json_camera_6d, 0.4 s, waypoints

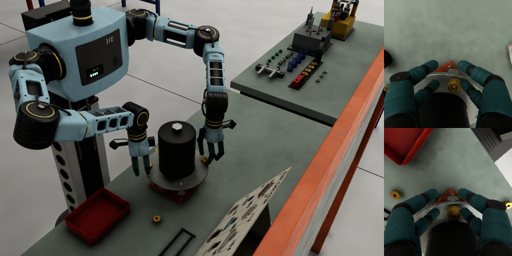R -172 134 1207, 1 79 62, -18 -61 78, 30, tips 18 -23 131, 19 23 131, -19 29 132, -19 -22 131. L 63 95 1270, -7 81 58, 44 55 -71, 30, tips 19 23 131, 19 -23 131, -19 -22 131, -19 30 132. Base. Camera 953, 3 -79 -61
{"right": {"position": [-0.172, 0.134, 1.207], "rotation": [-0.984, 0.121, -0.132, -0.179, -0.606, 0.775], "gripper": 0.030, "thumb": [0.018, -0.023, 0.131], "index": [0.019, 0.023, 0.131], "middle": [-0.019, 0.029, 0.132], "ring": [-0.019, -0.022, 0.131]}, "left": {"position": [0.063, 0.095, 1.270], "rotation": [0.896, -0.201, 0.396, 0.438, 0.549, -0.712], "gripper": 0.030, "thumb": [0.019, 0.023, 0.131], "index": [0.019, -0.023, 0.131], "middle": [-0.019, -0.022, 0.131], "ring": [-0.019, 0.030, 0.132]}, "base": [0.000, 0.000, 0.000]}

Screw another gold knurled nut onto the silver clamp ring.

{"right": {"position": [-0.160, 0.118, 1.230], "rotation": [-0.984, 0.123, -0.125, -0.175, -0.603, 0.779], "gripper": 0.030, "thumb": [0.018, -0.023, 0.132], "index": [0.019, 0.023, 0.131], "middle": [-0.019, 0.022, 0.131], "ring": [-0.019, -0.023, 0.131]}, "left": {"position": [0.058, 0.115, 1.245], "rotation": [0.898, -0.194, 0.395, 0.433, 0.556, -0.709], "gripper": 0.030, "thumb": [0.019, 0.024, 0.131], "index": [0.019, -0.023, 0.131], "middle": [-0.019, -0.023, 0.131], "ring": [-0.019, 0.021, 0.131]}, "base": [0.000, 0.000, 0.000]}
